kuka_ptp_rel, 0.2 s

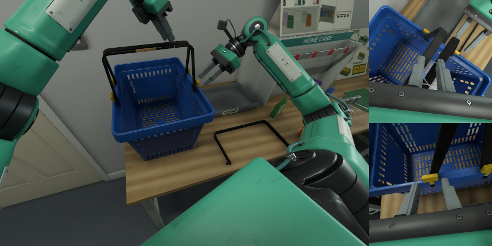R joints 28 70 2 109 -62 89 -41, 494 -385 1104, 21 73 -65, 96 -29 0, 38. L joints 101 -18 -56 53 -95 91 -9, 578 -294 1236, 7 -50 -86, -99 -14 0, 20. Torso joints 589. Camera 122 -49 1382, 58 -39 -72, -56 -83 0

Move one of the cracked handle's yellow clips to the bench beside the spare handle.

R: PTP_REL {A1 -0.43, A2 -0.75, A3 -0.47, A4 0.72, A5 -0.73, A6 -1.12, A7 0.17}
L: PTP_REL {A1 -0.64, A2 0.25, A3 -0.57, A4 0.83, A5 -0.28, A6 -0.31, A7 0.26}
